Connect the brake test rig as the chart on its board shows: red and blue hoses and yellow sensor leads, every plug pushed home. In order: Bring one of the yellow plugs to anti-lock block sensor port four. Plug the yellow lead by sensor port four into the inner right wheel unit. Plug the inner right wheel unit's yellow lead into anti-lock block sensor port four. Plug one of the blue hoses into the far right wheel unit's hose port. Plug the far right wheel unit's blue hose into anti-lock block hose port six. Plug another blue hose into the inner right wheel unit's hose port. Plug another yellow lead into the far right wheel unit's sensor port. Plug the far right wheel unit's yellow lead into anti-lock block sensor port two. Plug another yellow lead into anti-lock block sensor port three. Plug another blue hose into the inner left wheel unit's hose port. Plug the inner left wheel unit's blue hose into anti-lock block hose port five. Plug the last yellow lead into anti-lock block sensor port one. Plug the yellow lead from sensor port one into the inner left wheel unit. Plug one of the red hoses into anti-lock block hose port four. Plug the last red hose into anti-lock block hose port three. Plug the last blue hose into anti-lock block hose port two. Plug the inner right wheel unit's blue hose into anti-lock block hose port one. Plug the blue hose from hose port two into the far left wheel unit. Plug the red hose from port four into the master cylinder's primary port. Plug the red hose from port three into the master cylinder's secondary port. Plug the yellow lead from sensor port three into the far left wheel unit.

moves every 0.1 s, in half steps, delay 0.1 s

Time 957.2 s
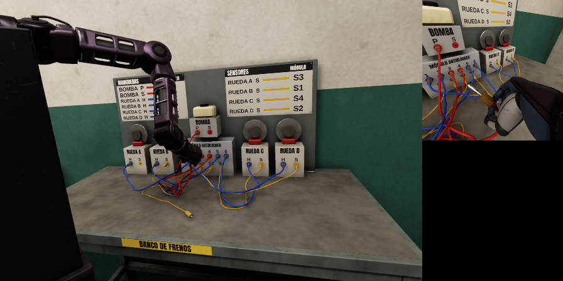C513 R478566456474579556594509532000t514530589i516546592m505538553r492536547l482535543e457474453

R514486527498524500500
R510486527498524500500
R509486529498524500500
R509484531498524502500
R509482535498524502500
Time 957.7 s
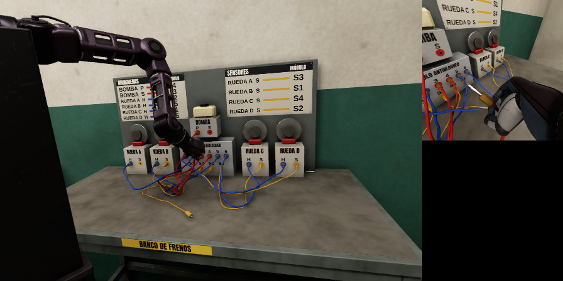C513 R482562463484579559599511512000t514530589i516546592m505538553r492536547l482535543e452470461

R511482537496522502500
R511482539496522502500e470472531
R513482539496524502500e472472526
R512484541498524502500
R512488541498524502500
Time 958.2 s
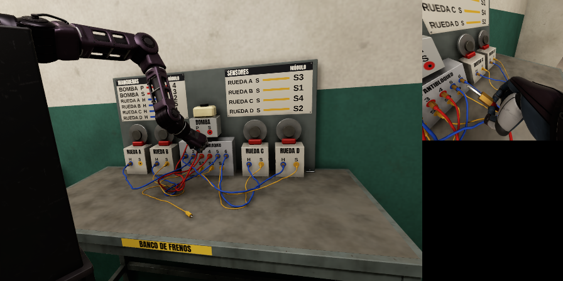C513 R486558473494580559599514491000t514530589i516546592m505538553r492536547l482535543e444463470

R510490543496524502500
R508492544496522502500
R506496544494520503500
R506500546490516501500
R506502548486514501500
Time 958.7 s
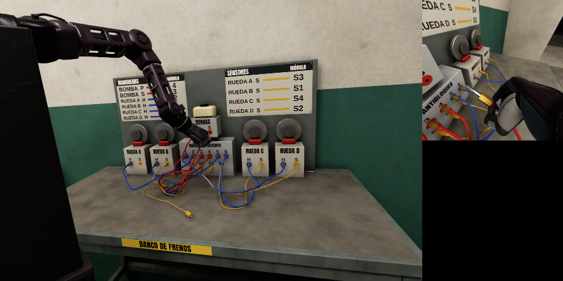C513 R489557484503582556595516472000t514531589i516546592m505538553r492536547l482535543e437459475

R504504548486514503500
R502504548486514503500
R502502548486514503500
R501500540t501511495i502490494
R502500528496504500500
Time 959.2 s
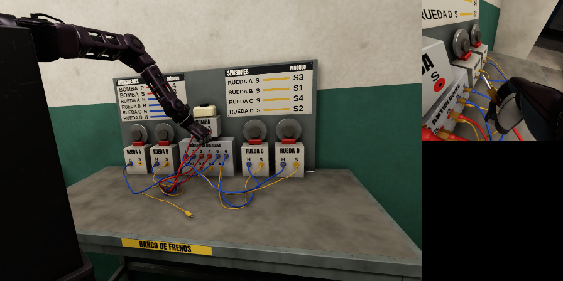C513 R490558496507589546590514459000t515534588i516542590m505538553r492536547l482535543e429461480

R501498512t502511495i503489493
R497498492500500500500t502512494i503488492
hold
hold
Rt502513493
